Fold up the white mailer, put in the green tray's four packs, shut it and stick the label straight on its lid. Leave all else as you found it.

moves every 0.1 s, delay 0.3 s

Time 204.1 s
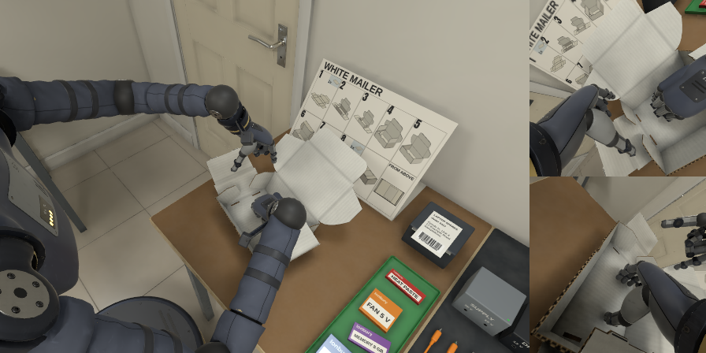C548 R504692375515598512448498586070t514504624i521590625m504589625r488590622l473590609e480660282 L495664405484598493411482458072t515512623i515394624m507456574r490460566l478461559e412632435

L504503501
L505504501
hold
hold
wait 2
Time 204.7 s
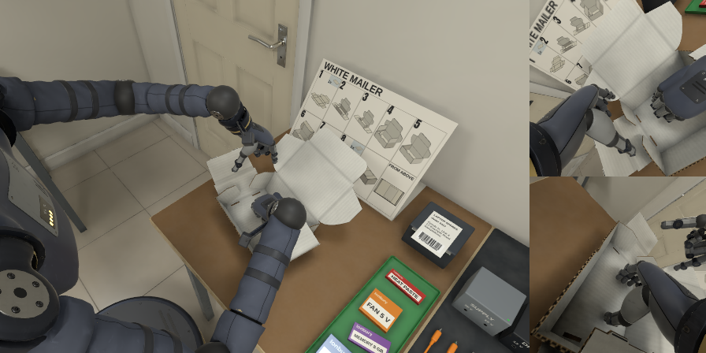C548 R504692375515598512448498586070t514504624i521590625m504589625r488590622l473590609e480660282 L496664405484598493411482458072t515512623i515394624m507456574r490460566l478461559e412632434

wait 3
Lt500502499i501497499m499500503
Lt500509496i502489495m499494516r499499510l500500502
Lt500517491i504483490m497464538r497484536l500498522
Lt501519487i505483488m498431534r496443547l496469544
Lt498514489i504486489m499421514r497421530l490428532
Lt499508491i502492492r499427502l490420502
Lt500504496i501496496r502461489l495446480
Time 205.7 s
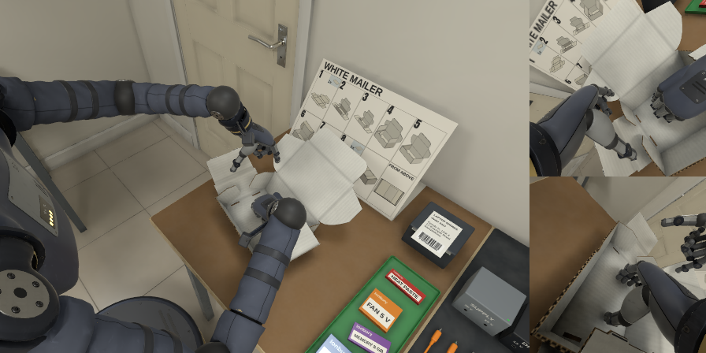C548 R504692375515598512448498586070t514504624i521589625m504589625r488590622l473590609e480660282 L496664405484598493411482458096t515525617i518381617m504438605r489454592l479462573e412632434

Lt501502498r501485492l500480484
Lt501499501i500501501m500501501r501497498
L499506497499497501500t500498501m500502501e499500501
L495511492498493501500t500499501m500502502r500501501l501501502
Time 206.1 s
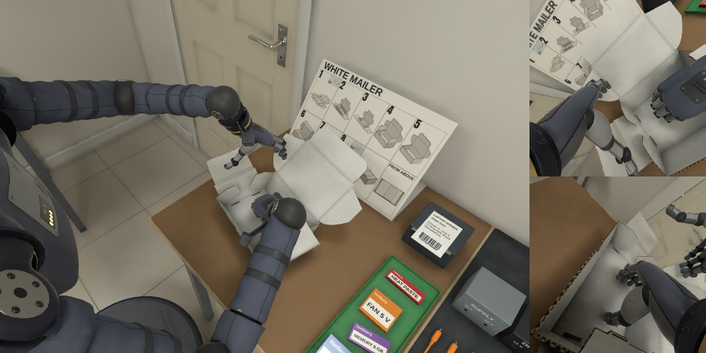C548 R504692375515598512448498586070t514504624i521589625m504589625r488590622l473590609e480660282 L496664405484598493411482458096t515536607i521371607m504370609r487372607l469379588e412632434

L492514489498491502500t500497502i500502501m500501501r500503503
L491515488499491502500t500492505i500505503m500503501r500502502
L492515491499493502500t500499501i500500501m500501500
L494515495t500496503i500502502m500502501
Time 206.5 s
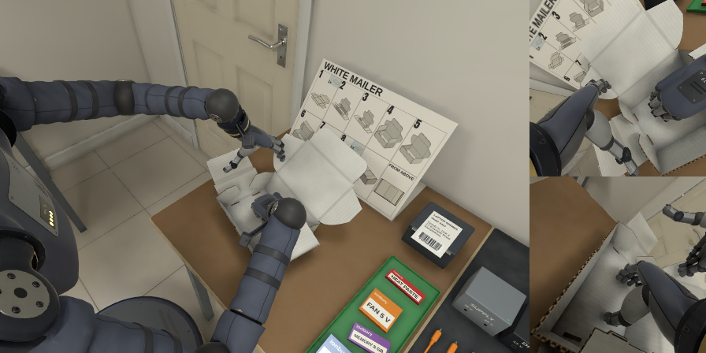C548 R504692375515598512448498586070t514504624i521589625m504589625r488590622l473590609e480660282 L494666403484598491413482454096t515535608i521372608m504372610r488371606l470377585e412633434

L496514497t500503499i500499500m500500501
L496514497i500501500
L493511495501500500500
L488509492501500499500
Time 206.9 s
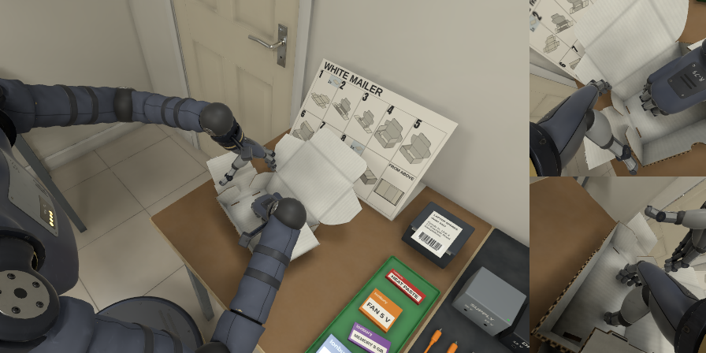C548 R504692375515598512448498586070t514504624i521590625m504589625r488590622l473590609e480660282 L489672399483598488418479446096t515530611i521374611m504374611r488373608l470378587e410637432

L485508490
L485510491500501500500
L488513493502500498500m500504503
L493516496504500494500m501505503
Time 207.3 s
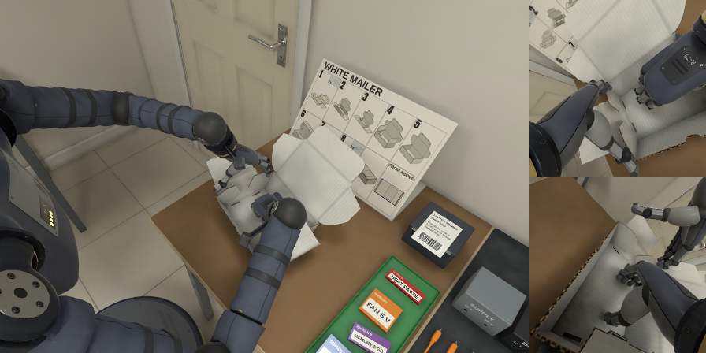C548 R504692375515598512448498586070t514504624i521590625m504589625r488590622l473590609e480660282 L486675397485598490418481446096t515533610i521375610m504371610r488373608l470378587e407639433

L497517498506500491500m501505503
L500518500507500490500m501505503
L501517500506500491500m500504503e489506500
L501515500505500493500
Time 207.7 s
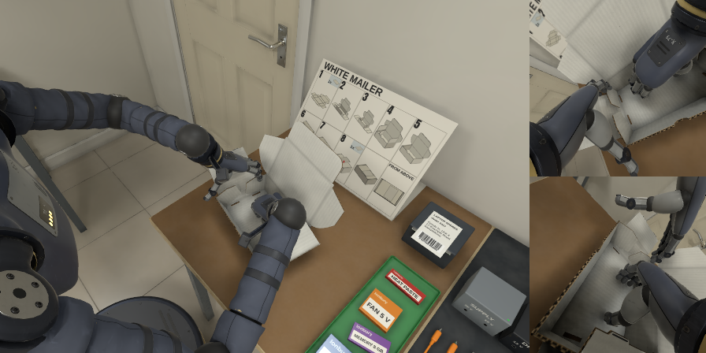C548 R504692375515598512448498586070t514504624i521590625m504589625r488590622l473590609e480660282 L481678393492600494417490445096t515533610i521375610m504372610r488373608l470378587e402643433

L502513500503499496500m500504503
R502515498 L503511499501497499500
R503507498 L504509499499496501500m500504503
R503495498t501503501i501497500m500498500r500498500l500499500 L505509499499495502500m501505504
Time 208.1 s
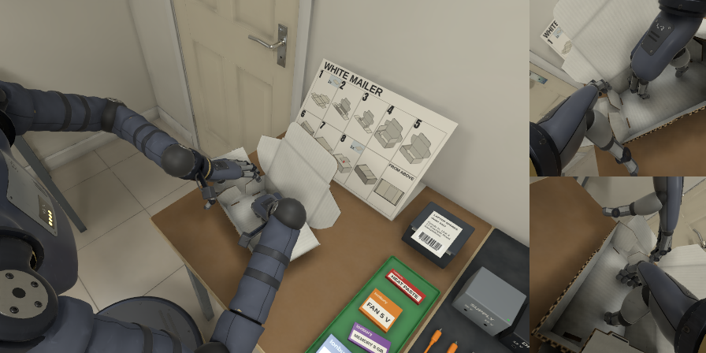C548 R504692375515598512448498586070t514504624i521590625m504589625r488590622l473590609e480660282 L480683393510599506417512445096t515533610i521375610m504373611r488373608l470378587e397646433

R502476499t502506501m500499500 L504510499499495502500m501505504
R501456501t501511500i500495500m500498499r500496500l500498500 L503510498499495502500
R501449500t501518499i499492500m500496499e513488508 L502510498498495503500m501508505
R502450499500500501500t500500499i500498500m500499500r500496500l499500499 L503509498497495504500m501509505
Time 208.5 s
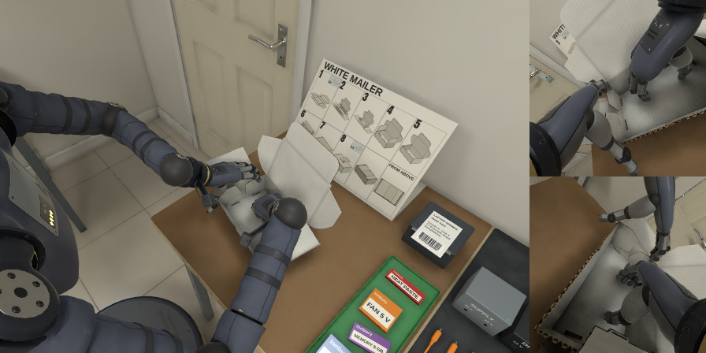C548 R504692375514598511448498585068t514506624i521589625m504588625r488589622l473589609e480660281 L482683393513599509421516441096t515533610i521375610m504372610r488373608l470378587e398648431

R508458490502500505500t500495500i500499500m500497501l500498500 L503509499497494504500m501510506
R515469477505500510500t500494500i500499500m500496500r500496500l499499499 L504509498497494504500m500511506
R520481466507500514500m500496500l499502499 L504509498497493504500m500512506
R521490461508500516500t500502500i500498500l499508498 L504509497497493504500t501499501m500513507
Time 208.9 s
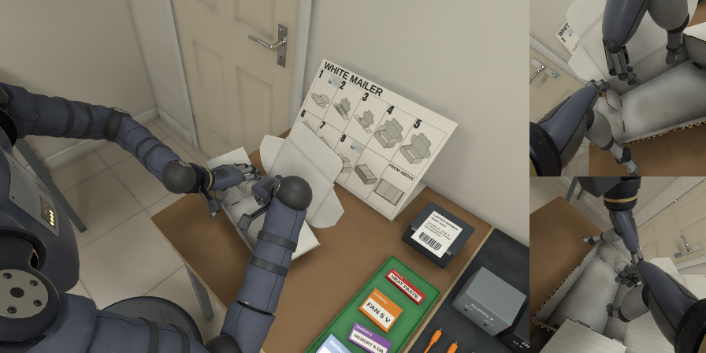C548 R504669374513598512448496585052t515517624i521582625m504585625r488585622l473583611e487654283 L483684391514598511426518435096t515533610i521375610m504370610r488373608l470378587e402650427

R520497462509500515500t500504500i500498500r500498500l499503498 L505509498497493504500m501513507
R518503466511500514500t500502500m500499500l499503498 L506509498497492504500t501498501
R517508471512500513500t500504500i500498500r500498500l499499498 L506510499497491504500m501512506
R516512475513499512500t500500501m500499500l499503498 L506511498497491504500m501512506
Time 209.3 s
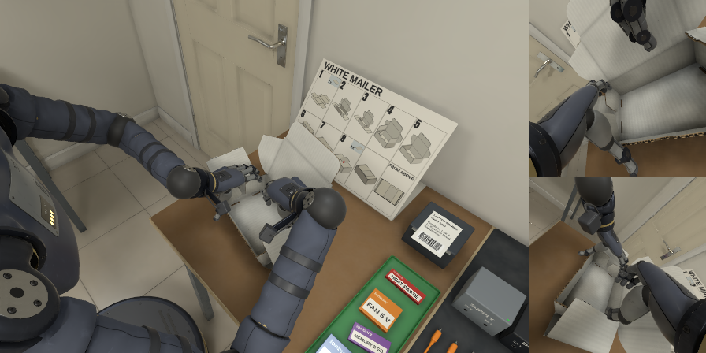C548 R511661360494597523451477584052t515514624i521581625m504581625r488581622l474582611e487653272 L484684390513598513433518428096t515533610i521375610m503372610r488373608l470378587e405651423

R514515478514499510500t500502500r500498500l499500498 L506511498497490503500
R513516480515499509500t500507500i500496500m500498500l499499499 L506511498496490503500e511502487
R511515483513499508500t500501500i500499500m499500500 L506511499496491504500
R509513488510499506500t500498500m500497500l500499500 L506510499496491504500
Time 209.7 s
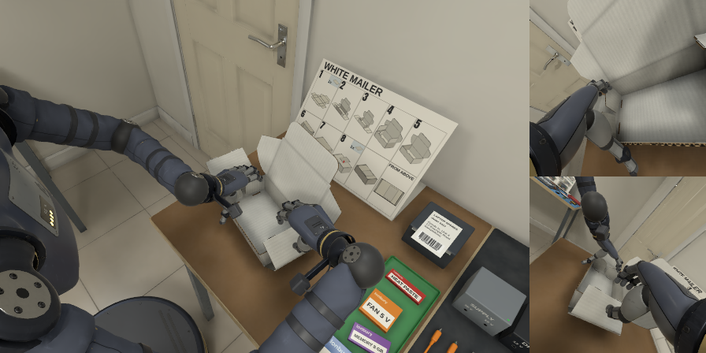C548 R517663348477588541456453577048t515516624i521579625m504580625r488579622l473581610e482656266 L487684389512598515443519420096t515532610i521375610m504373611r488373608l470378587e410653417

R506508494505500503500i500501500m500498500 L505510500496494503500
L502510501496497503500t501500500
R501501501 Lm501512507
R501501501
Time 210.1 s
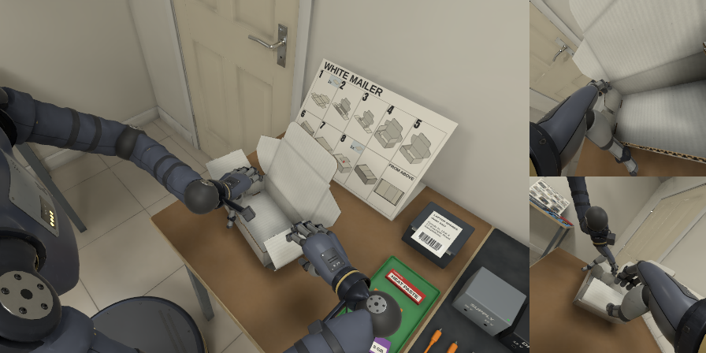C548 R520668341468577556461436566045t515518624i521577625m504578625r488578622l472580609e480659265 L489684388510598517455520413096t515532610i521375610m504373611r488373608l470378587e414653412

hold
R502502501500500501500
Lm500513506
R501501502t500495501i499506501m500492497r500496499
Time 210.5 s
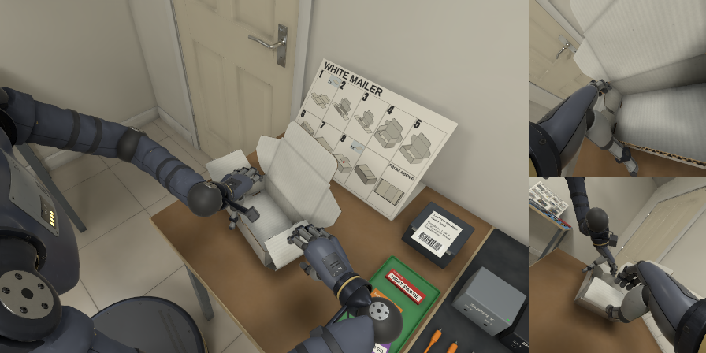C548 R520668341468577556461436566046t515517624i521577625m504578625r488578622l472580609e480658265 L489684388510598518456520412096t515532610i521375610m504373612r488373608l470378587e415653412

Rt499485501i497516501m501475482r500479490l502488498
Rt500477500i496521500m501471467r502465470l505469487 Lm500513506
Rt500477498i495519498m502477456r502468455l506461466
Ri497513497m501490472r502484461l504474456 Lt501500500
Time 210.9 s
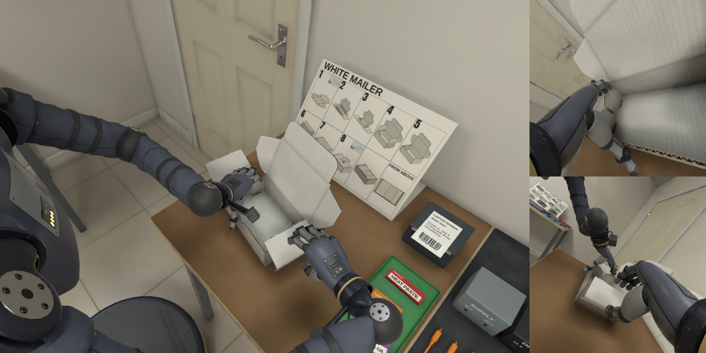C548 R520668341468576556462435566047t515515625i521579626m504576624r488577621l472580609e480659265 L489684388510598518456521412096t515532610i521375610m504373612r488373608l470378587e415653412

Rr501497478l501492466 Lm500514506
Rm500500494l500500484
Rr500500495l501501495
Rr500500496
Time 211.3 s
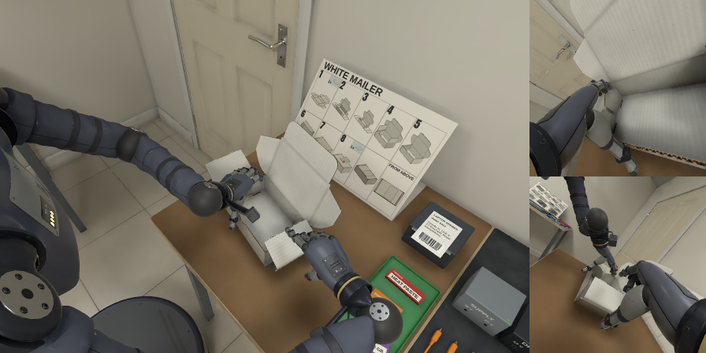C548 R520668341468576556462435566070t515489623i515604624m506544579r490539573l478538569e480659265 L489684388510598518456521413096t515533610i521375610m504373612r488373608l470378587e415653412

Rr500500498
Rt500505501i500495501r500501499 Lt500501500
R501503503502499501500
R501505505504499503500t500511501i500490501
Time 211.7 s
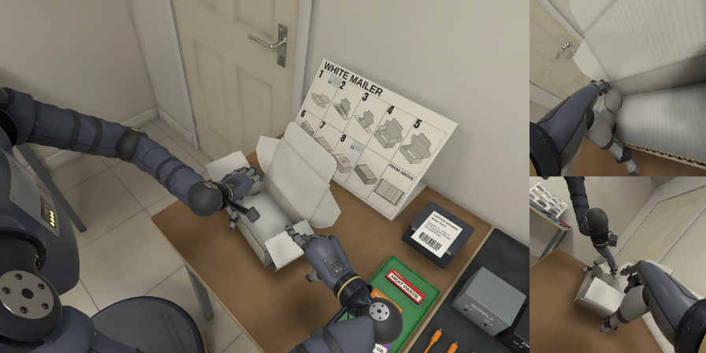C548 R520668341468576556462435566072t515488623i515606624m506544574r490540567l479539560e480659265 L489684388510598518456521413096t515533610i521375610m504374612r488373608l470378587e415653412

R500508507506499504500t500510501i500490501
R499510508507500505500t500512502i500487502m500500499r500500498l500500499
R499514509507499505500t500503500i500495500m500499500r500500499l500499500 L500510501t501499500
R499518508506499504500t500508499i500490499 Lm500513506
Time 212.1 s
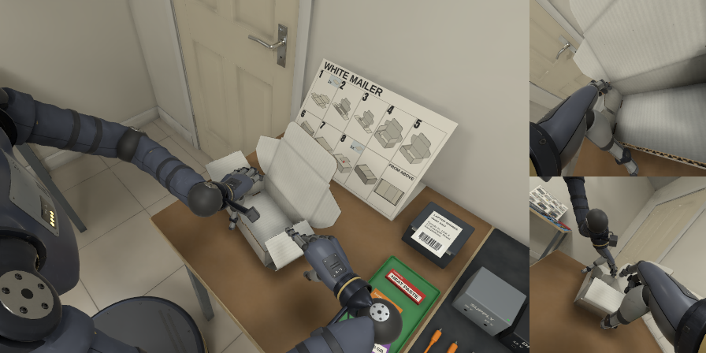C548 R520669342466574558462433564062t515494624i515599625m506544574r490540566l479539560e480659267 L489684388510598518456521413096t515534610i521375610m504374612r488373608l470378587e415653412

R498522508m500500501r500500501
R497522508t500509500i500490500
R495514511498500499500t500504500l500501500
R494504514496500497500t500504500
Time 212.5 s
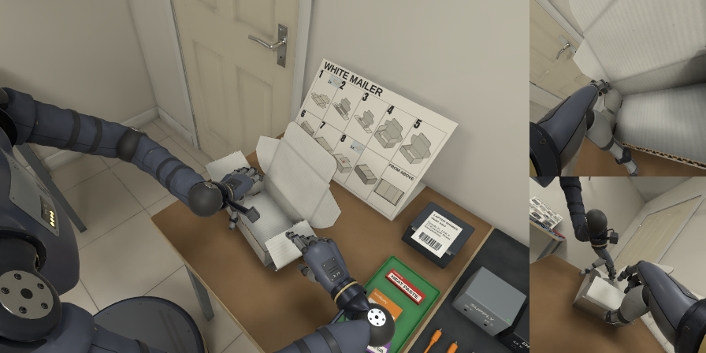C548 R519674345461565565466424556045t515505625i515587626m506543574r490540565l479539560e479661271 L489684388510598518456521413096t515534609i521375610m504374612r488373608l470378587e415653412

R492495517493500495500
R490491519490500495500t500503500 Lt500499500
R489492520489500494500t500506500i500493499m500500499r500500499l500500499
R491495518490500494500t501514498i501485497m500500497r500500497l500500497
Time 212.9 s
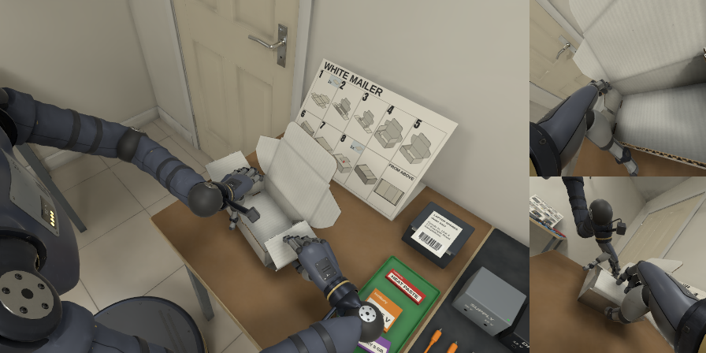C548 R516679350462568563464427558033t515513624i515577626m506544575r490540566l479539560e477662274 L489684388510598518456521413096t515534609i521375610m504374612r488373608l470378587e415653412

R495498513489500493500t502522496i502478495 Li500498499m501510505r500501501
R499500508489501493500t501513498i501489498m500500497r500500497l501500497 Lt500497502i501500500m501504502r500505504l501504505
R501500503491501495500m500500497r500500497l501501498 Lt500496503i500501501m501503501
R501501502493500496500t499498501i498514503m500500502r500500502l500500502 Lr500504503
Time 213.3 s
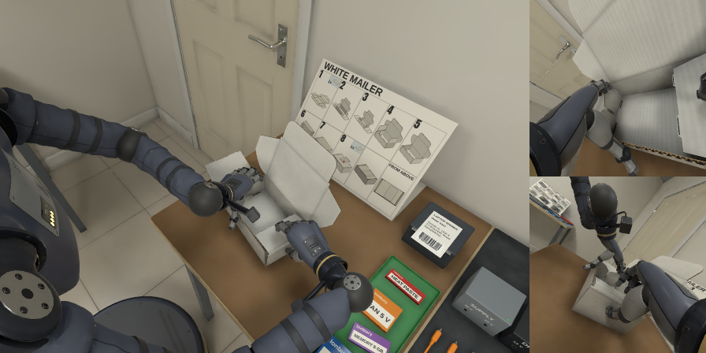C548 R512677356468579553459438567025t515517624i516570625m506544573r490540565l479539559e477662274 L489684388510598518456520412096t515533609i521375610m503373611r488373608l470378587e415653412

R500502503492499495500t499497501i498516503m500500502r500500502l500499503 Lt501497502m502505503
R500504503492500495500t499499501i498510502l500500502
R501508501494501497500t499501501i499500501m500500502r500500502l500500502
R503512499497502498500i500494500
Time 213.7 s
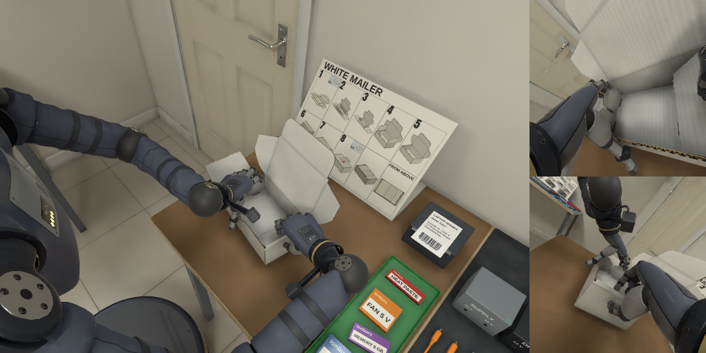C548 R512677357476589540454453576017t516523624i516567625m506543571r490540563l479540557e480660273 L489685387509598517456519412096t514531611i521375611m502370608r488378612l471382591e415653411

R503512499497501498500t500504499i500497499
R502510499496501498500t501513497i501490497m500501500r500500499l500500499
R502509500495500497500t502527492i503477493m500500497r500500497l501500497
R502509500494500497500t504537485i506466485
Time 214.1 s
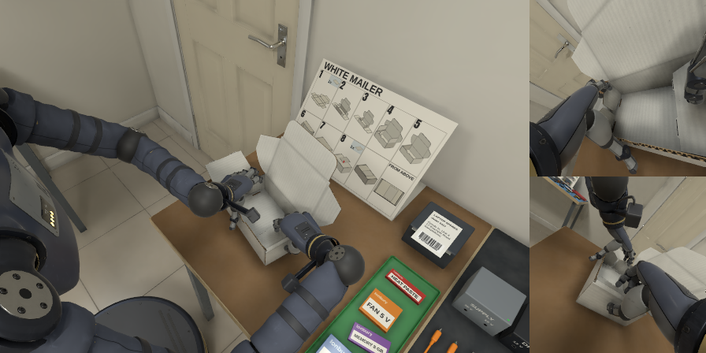C548 R512681357481592533453462580020t515522625i515571626m506543574r490540566l478539560e480660272 L489685387509598517456519412096t515530611i521375611m504369608r488378612l471382591e415653411

R502507501495500497500m500500497r500500497l501501497
R501504502496500498500t503527488i505477489m500500497r500500497
R501504501m500500497l500500498
Rm500500497r500500497l500500498
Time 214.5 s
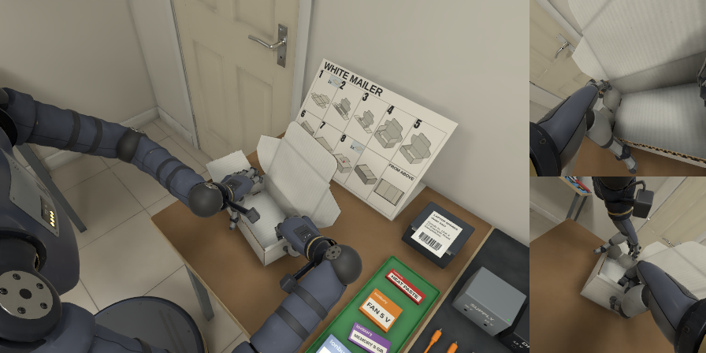C548 R513684355485595526452470582000t516538621i517556622m506543571r490540563l479539557e481659272 L489685387509598517456519412096t515529612i521375611m504369608r488378612l471382591e415653412

Ri505475488m500500497l500500498
Ri505475487m500500497r500501497l500501498
hold
Rm500501497l500501498
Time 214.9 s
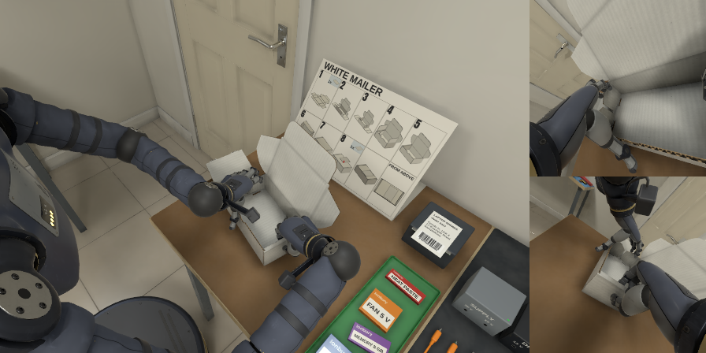C548 R513684355487596524452473583000t516539621i516557623m506544567r490540560l479540554e481659271 L489685387509598517456519412096t515529612i521375611m504369608r488378612l471382591e415653412

Rr499501499
hold
R500505502499500500500
R500506502496501498500r500501499
R499508502492502496500
R499510502490501495500
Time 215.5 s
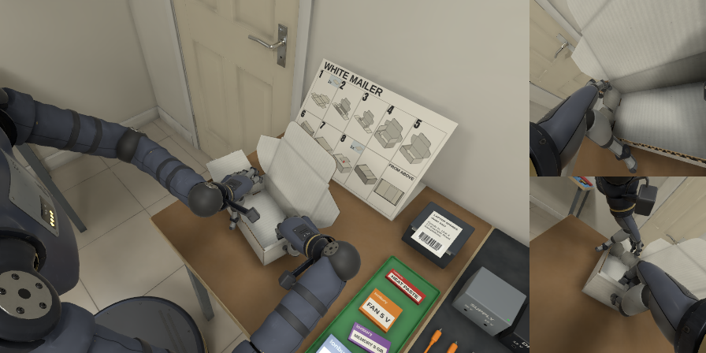C548 R513684355487596523452473583000t516539621i517557623m506545563r490542557l478541552e481659271 L489685387509598517456519412096t515529612i521375611m504369608r488378612l471382591e415653412

R499512502489500495500
R500514502490500495500
R500516501491500496500t504526486r500501499
R500518500493500498500
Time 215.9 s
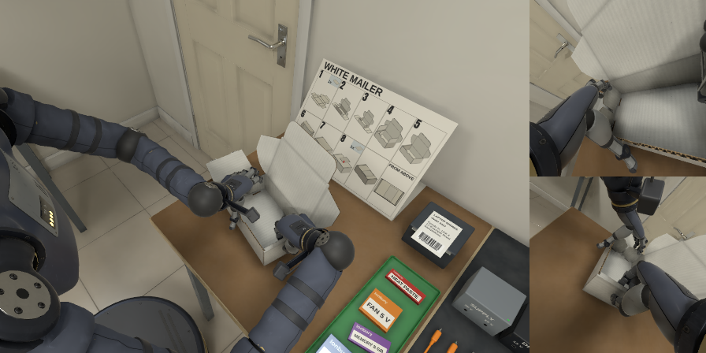C548 R513684355494599512452487586000t516539621i517557622m506545563r490542556l478541551e483657272 L489685387509598517456519412096t515529612i521375611m504369608r488378612l471382591e415653412

R500521500 Lt500499501i500501500r500496496l499496496
R500523500496500500500 Lt500498501r500495496
R500525499496500500500 Lt500497502i500502501
R500527499 Lt500497502m499508505
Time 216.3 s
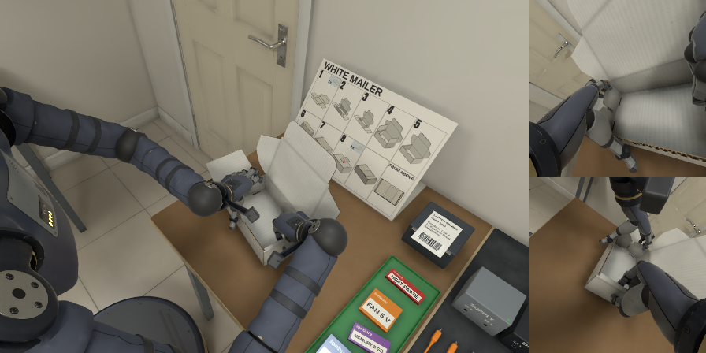C548 R513685355499600505451495587000t516539621i517556622m506545562r490543556l478541551e484656273 L489685387509598517456519412096t515529612i521376611m505369608r488377611l471381591e415653412

R501527499 Lt500497502i500502501r500505504l501504504
hold
R501525498
Lt500503498i500498499m499507504
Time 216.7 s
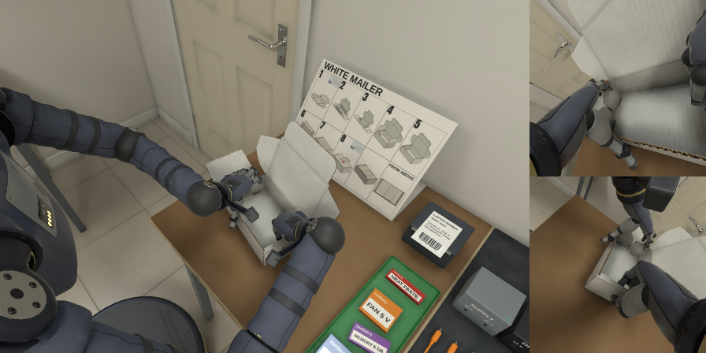C548 R513686356500600504451497587000t516538621i517556622m506546561r490543556l478541551e484656273 L489685387509598516456519412096t515526614i521378612m505368608r488374609l470379588e414653412

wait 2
L503503503r500497498l500498498
L503499503t500503498i500498499m499505503r500495496l499496496
L503496502t500507495i500495497m499502501r500493494l498494493
L503494502t500505497i500497499m499502501r500496497l499497496
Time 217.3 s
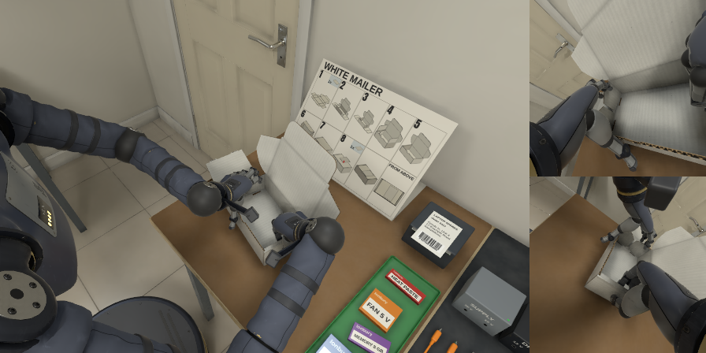C548 R513686356501600504451497587000t516538621i517556622m506546560r490543556l478541551e484656273 L489685387509598516456519412096t515528613i521376611m505368608r488378612l471382591e415653412

L503488501t500503498i500499499
L503484501
L506480496499501500500e498512482
L503479500499502500500t500497503i500503503m500504503r500504503l501501502e486532460
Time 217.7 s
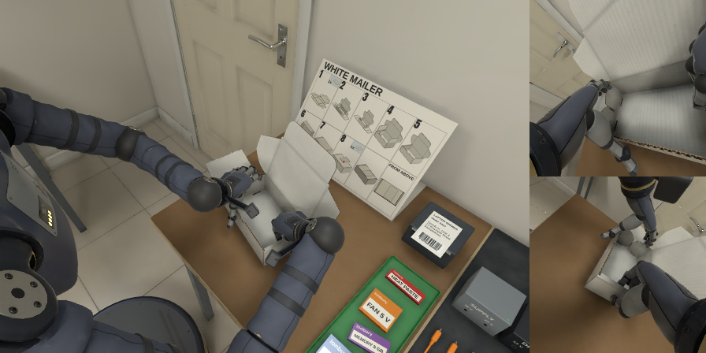C548 R513686356501600504451497587000t516538621i517555621m506546560r490543556l478541551e484656273 L488682388508599514456516412096t515533609i521372609m504372610r487372607l470377586e415652412

L498475505500504501500t500495503i500502501m500502500l501502503e484530463
L495474511501508500500t500499501i500501501m500502501r500502502l500500501e487517484
L496479514501514498500t500497503i500504504m500504504r500504503l501504504e485507507
L496489517500518498500i500503503m500503504r500505504l501505505e479503522
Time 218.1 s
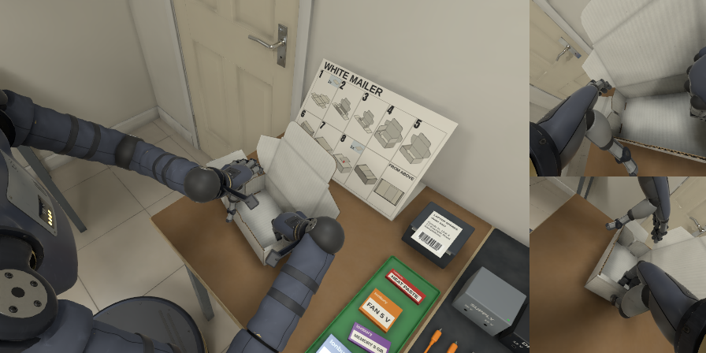C548 R513686356501600504451497587000t516538621i517555621m506546560r490543556l478541551e484656273 L488672387508599513454515413096t515532610i521375611m504374612r487374609l470377586e412660401

L496494517500519498500t500497502i500505504m500504504l501504504e476501528
L496498517500518498500t500498501i500506504m500505504r500505503l500503503
L496499517500518498500t500498501m500505503
L497499517500519497500t500495504i500505504m500506504r500504503l500503502
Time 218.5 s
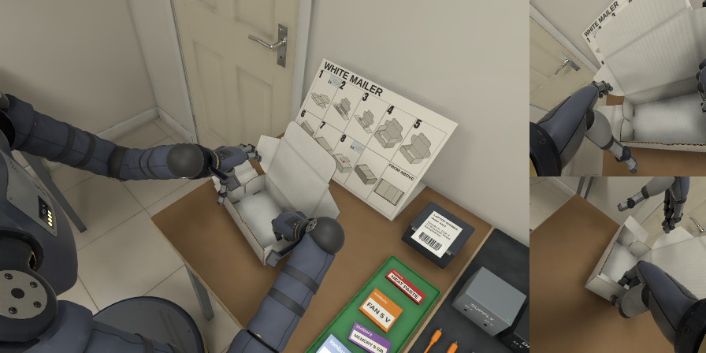C548 R513686356501600504451497587000t516538621i517555621m506546560r490543556l478541551e484656273 L485664392514598511437517425096t515528614i521378614m504378615r488379613l472384593e404662408

L497499517500519497500t500497502m500504502
L496500518500519498500t500497502i500505503m500504503r500504503l500503502
L497499518500518498500t500497502
L497499517499518498500t500496502i500504502m500504502r500504502l500503503
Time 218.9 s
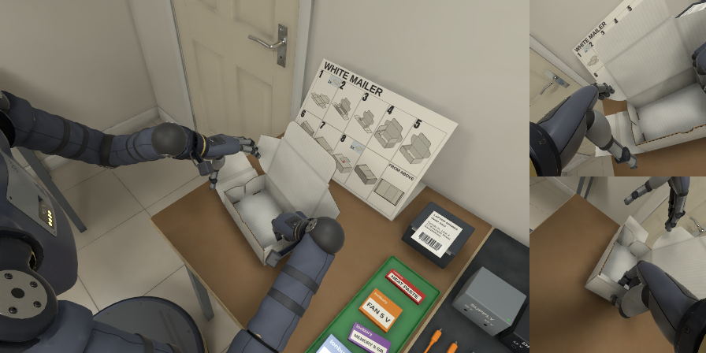C548 R513686356501600504451497587000t516538621i517555621m506546560r490543556l478541551e484656273 L482662399520598507419521445096t515524616i521384618m504384620r488384616l472388596e392661419

L497500517499519498500t500496502
L496501518500519497500t500496502i500503502m500504502r500503502l500503502
L496502519500518497500t500495502i500502501m500501500
L496503519499518498500t501487504i500507502m500503501r500503502l500502502
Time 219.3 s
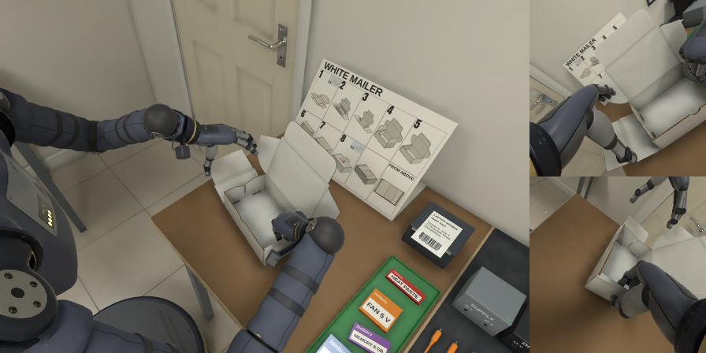C548 R513686356501600504451497587000t516538621i517555621m506546560r490543556l478541551e484656273 L480661404524597502409524466096t515521619i521388621m504387622r488387618l472390598e383658427

L496503519499519498500t501496502i500502501m500502501r500502501
L496503519500519498500t500495502i500504502m500502501r500502501l500502502
L495505519500518498500t500506499i500498500m500500501
L495507519499518498500t500499500i500501500m500501500
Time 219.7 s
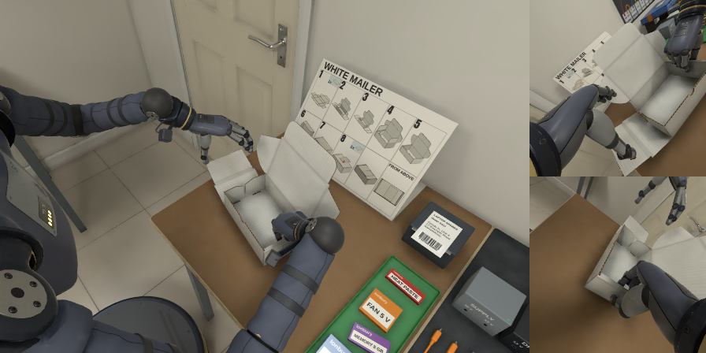C548 R513686356501600504451497587000t516538621i517555621m506546560r490543556l478541551e484656273 L476661411528596495404527492096t515514621i521393623m504391623r488390620l472393600e370651437

L494508520499519498500t500487503i500507502m500505501
L494508521500519498500t500499500i501500500m499500500r500501500
L494509521500518498500t500501501i500501501m500503501r500504500l500502502
L494510521500519498500t500507498i500496499m500499500r500501500l500501500
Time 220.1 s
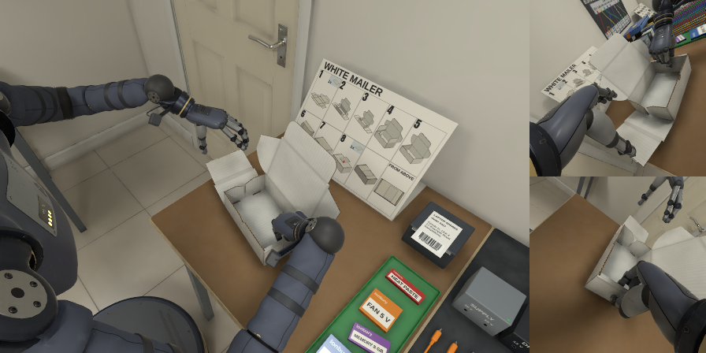C548 R513686356501600504451497587000t516538621i517555621m506546560r490543556l478541551e484656273 L472662419529595486407531521096t515512623i521395624m504393624r488392621l472395602e360640445

L494511520499519498500t500503499
L494511520499519497500
L493511520500519498500m500499500r500499500e511500501
L493511521500519498500
